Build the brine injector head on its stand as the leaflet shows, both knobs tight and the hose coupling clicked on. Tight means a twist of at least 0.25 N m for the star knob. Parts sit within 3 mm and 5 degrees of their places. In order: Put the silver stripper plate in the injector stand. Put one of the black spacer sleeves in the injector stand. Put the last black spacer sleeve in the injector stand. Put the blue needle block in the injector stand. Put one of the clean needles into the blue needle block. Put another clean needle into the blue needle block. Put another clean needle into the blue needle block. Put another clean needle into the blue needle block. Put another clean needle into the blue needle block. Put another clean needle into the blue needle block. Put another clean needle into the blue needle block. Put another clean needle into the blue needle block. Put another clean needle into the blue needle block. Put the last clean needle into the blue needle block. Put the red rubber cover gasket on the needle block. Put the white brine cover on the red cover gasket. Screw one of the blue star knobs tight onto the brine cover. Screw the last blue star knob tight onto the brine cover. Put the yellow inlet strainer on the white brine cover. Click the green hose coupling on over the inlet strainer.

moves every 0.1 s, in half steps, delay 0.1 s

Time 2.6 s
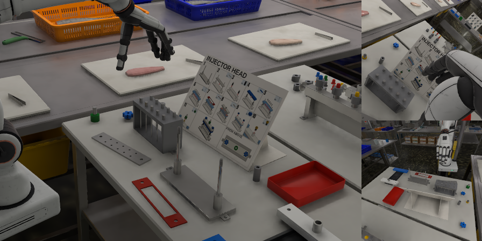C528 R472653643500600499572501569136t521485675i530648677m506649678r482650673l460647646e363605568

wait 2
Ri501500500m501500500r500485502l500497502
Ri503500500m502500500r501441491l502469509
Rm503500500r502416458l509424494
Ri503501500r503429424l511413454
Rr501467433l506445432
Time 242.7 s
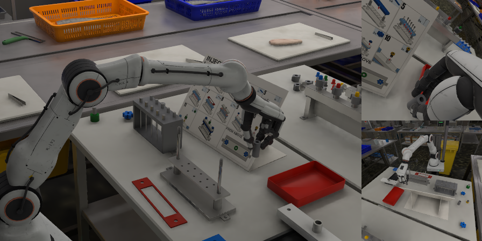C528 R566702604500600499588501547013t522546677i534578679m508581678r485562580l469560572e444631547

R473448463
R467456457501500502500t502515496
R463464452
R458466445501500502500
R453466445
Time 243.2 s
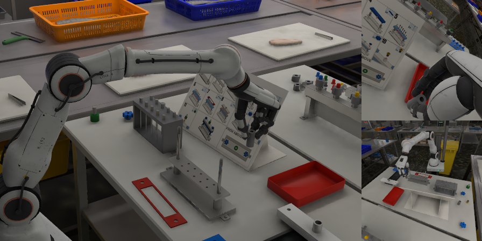C528 R559689594500600499588500547012t522546676i534578678m509581677r485562580l469560572e434625541

R455468449501500502500
R454470447
R455472444501500502500
R455476444
R458484445501500502500
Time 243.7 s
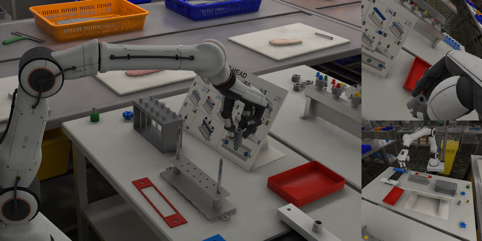C528 R547681579500600501588499547012t522546677i534578678m509581677r485562580l469560572e420620534

R458500445
R459514449
R468520461
R480514476
R491508488
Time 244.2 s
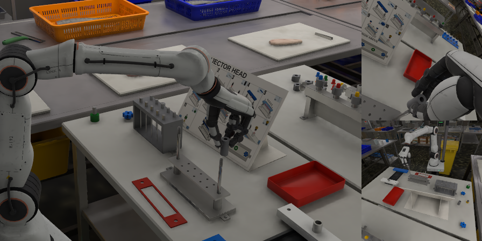C528 R536681566500600502588499547012t522546677i534578678m509581677r485562580l469560572e408618530

R497502497
hold
hold
hold
hold
hold
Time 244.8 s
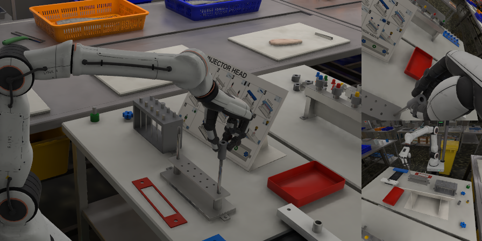C528 R535683565499600501588500547012t522546677i534578678m509581677r485562580l469560572e407618530

R500500500
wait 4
R497500499
R499504498
R499504498
R500504500
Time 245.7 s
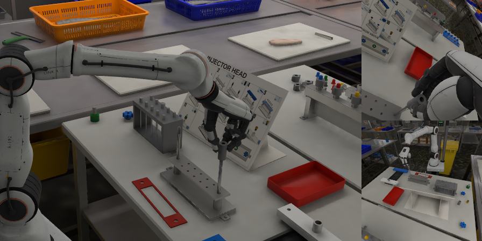C528 R536683565499600501588500547012t522546677i534578678m509581677r485562580l469560572e407618530

hold
hold
hold
R499502498
hold
R500504500
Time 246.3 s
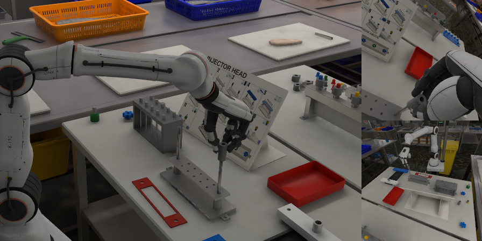C528 R536684565499600501588500547012t522546677i534578678m509581677r485562580l469560572e407618530

R500504500
R500506500
R500506500
R500506500
R500506500
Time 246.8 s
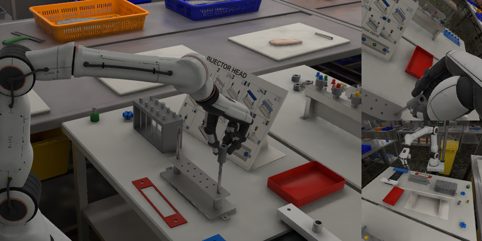C528 R536686565499600501588500547012t522546677i534578678m509581677r485562580l469560572e408618530

R500506500
hold
hold
hold
R499508498
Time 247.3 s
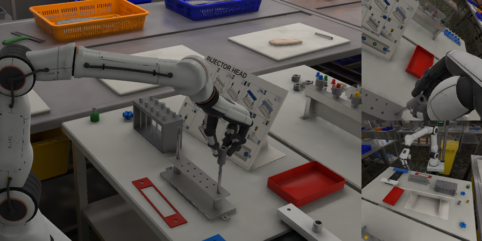C528 R536687565499600501588500547012t522546677i534578678m509581677r485562580l469560572e408618530

R499518498
R500532500
R498544501
R499554498
R500552500
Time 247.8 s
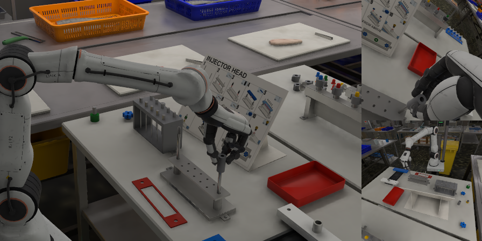C528 R536695565499600501588500547012t522546677i534578678m509581677r485562580l469560572e408618530

R502550499
R502548499
R500548500i498492498m500496499
R500546500t500517495
R500536500
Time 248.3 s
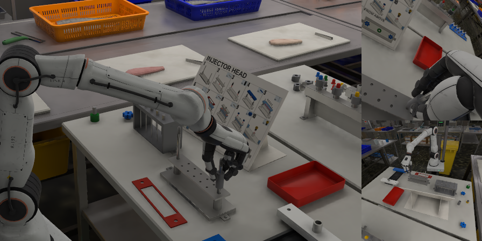C528 R536709565499600501588500547012t523546677i534578678m509581677r485562580l469560572e411618531

R502522499
R502510499
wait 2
Rt501513497i499494498m500497499
Rt500504499i500498499m500499499
Rt500499500i500501500m500501500
Rt500499500i499502500m500502500
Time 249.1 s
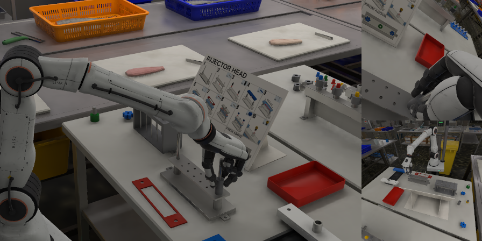C528 R536713565499600501588500547013t522544677i535577678m509581677r485562580l469560572e412618531

Rt500499499i499502500m500502500
Rt500499500i500502500m500503500
Rt500496499i500508500m500506500r500499502l500499502
R497498499t500490500i500516500m500512501r500500505l500500504
Rt500488500i500519500m500514501r500499506l500498505
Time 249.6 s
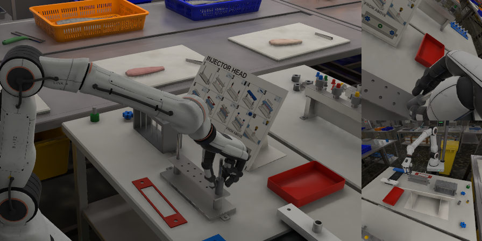C528 R536714565499600501588500547023t522540677i534584678m509586677r486561581l468559573e412618531

Rt500493500i500512499r501495506l501497508
Rt499500500i500505500r500496506l501498505
Rt500503500r500500505
Rr500501505l501500502
Rt500501500r500500503
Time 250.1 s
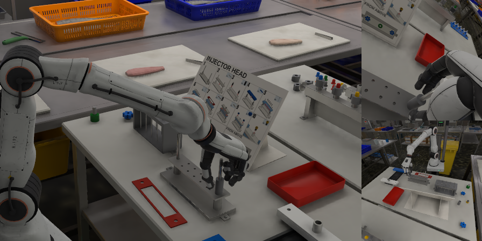C528 R536714565499600501588500547044t521533677i534599678m509598678r486558590l469557581e412618531

Rr500499502l500500502
Rr500499501l500499502
hold
R500496500r500500501l501499501
R500482500
R497462499
R497432499
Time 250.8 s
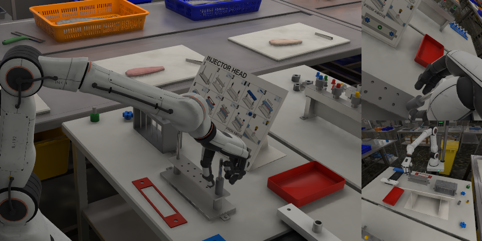C528 R536711565499600501588500547044t521534677i534599678m509599678r486557594l470556584e412618531

R499408498
R499400498
R495406504
R485424523500498500500
R474446544498496501500m500501500
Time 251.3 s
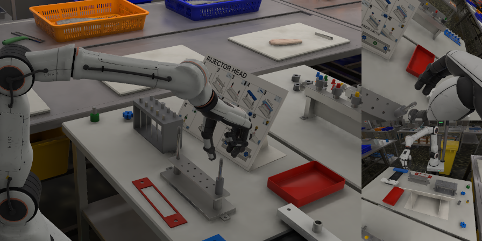C528 R535687565500600501588499547044t521534677i534599678m509599678r486557594l470556584e407618530

R465468565498494501500
R458484582500490500500t500499500i500501500
R452494589500490500500
R449494590500490500500m500501500
R450494588500490500500
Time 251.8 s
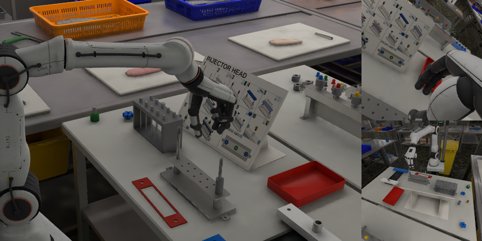C528 R524681586500600500585500553045t521533677i534600678m509599678r486557594l470556584e402617530

R452494582501490502500t500499500i500501500
R455494584501490502500
R455492585500492500500
R457496589500492500500
R463502593503490501500
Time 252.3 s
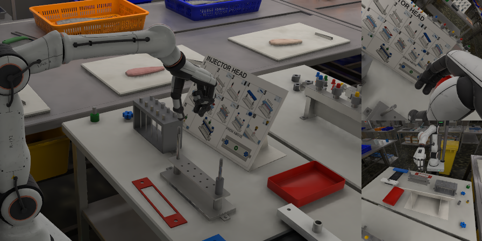C528 R512679609501600498580501560047t521533677i534601678m509600678r486557594l470556584e401617530

R470508597503492501500
R475510597503492501500
R477510597503492501500
R480510593503492501500
R479512596502492499500
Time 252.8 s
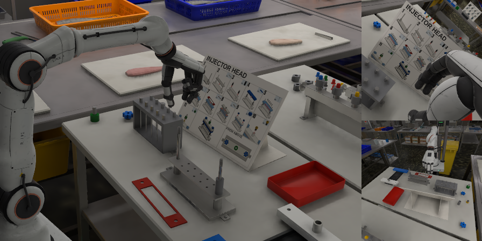C528 R504682636500600498575502566047t521532677i534601678m509600678r486557594l470556584e408618538

R477514597502492499500
R476514595504492499500
R477512598504494500500
R479512598503494501500
R480512595502492499500
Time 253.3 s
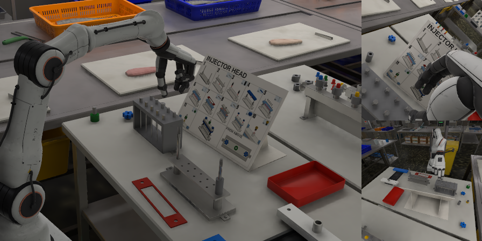C528 R498686663500600498570502571047t521532677i534601678m509600678r486557594l470556584e417622552

R481512591504492499500
R479512591504492499500
R480512593504492499500
R480512593504492500500
R480510595503494501500
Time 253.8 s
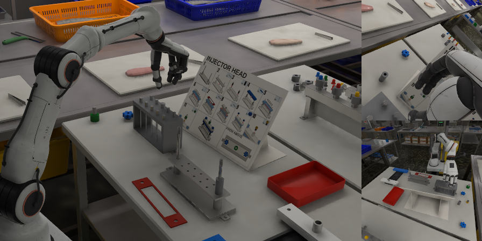C528 R492690689500600498565502576047t521532677i534601678m509600678r486557594l470556584e423631570

R480508593502494499500
R483514586504492499500
R488522575504492499500
R496546557
R503570542
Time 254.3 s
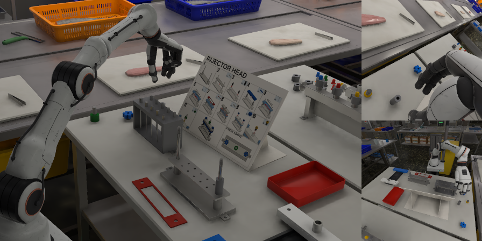C528 R487695713501600498560501580047t521532677i534601678m509600678r486557594l470556584e429650591

R508586527
R509590518
R509572512
R507548506
R504518500
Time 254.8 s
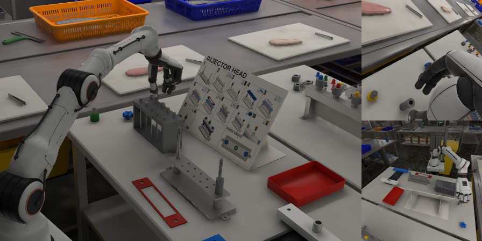C528 R488716720500600498560501580047t521532677i534601678m509600678r486557594l470556584e430658597

R503504497
hold
hold
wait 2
R500496496
R500494494
